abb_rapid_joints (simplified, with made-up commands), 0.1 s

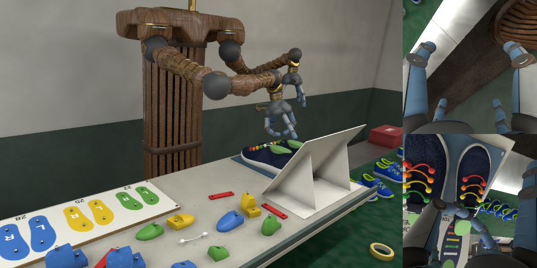R joints 4 76 -92 108 61 -89 44, 525 217 132, 25 11 -96, 47 86 22, 14, tips 0 -17 163, 144 0 159, 0 16 163, -146 0 158. L joints -56 -66 102 135 81 -115 97, 267 605 220, 0 0 -100, 0 -100 0, 195, tips 0 110 179, 110 0 179, 0 -110 179, -110 0 179. Torso joints 491. Base. Camera 1336 -947 557, -74 60 -31, 62 79 4
T_ROB_R: MoveAbsJ [3.8,76.3,-92.3,108.3,60.5,-89.4,43.9], v10, fine, tool0;
T_ROB_R: g_MoveTo 13.7;
T_ROB_R: Set_thumb [0.0,-16.8,163.4];
T_ROB_R: Set_index [144.1,0.4,159.3];
T_ROB_R: Set_middle [-0.1,16.5,163.2];
T_ROB_R: Set_ring [-145.7,0.0,157.9];
T_ROB_L: MoveAbsJ [-56.4,-65.9,102.4,135.3,80.5,-115.3,96.9], v10, fine, tool0;
T_ROB_L: g_MoveTo 195.4;
T_ROB_L: Set_thumb [0.0,109.8,178.8];
T_ROB_L: Set_index [109.8,0.0,178.8];
T_ROB_L: Set_middle [0.0,-109.8,178.8];
T_ROB_L: Set_ring [-109.8,0.0,178.8];
Set_torso [490.6];
Set_base [0.0,0.0,0.0];

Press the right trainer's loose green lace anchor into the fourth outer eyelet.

T_ROB_R: MoveAbsJ [-1.3,75.1,-88.9,101.1,64.2,-95.6,59.4], v300, fine, tool0;
T_ROB_R: g_MoveTo 13.5;
T_ROB_R: Set_thumb [0.0,-17.5,163.2];
T_ROB_R: Set_index [146.4,0.4,157.2];
T_ROB_R: Set_middle [0.5,16.5,163.3];
T_ROB_R: Set_ring [-145.8,0.0,158.1];
T_ROB_L: MoveAbsJ [-56.3,-65.9,102.3,135.3,80.5,-115.3,96.8], v10, fine, tool0;
Set_base [0.0,-0.1,0.0];
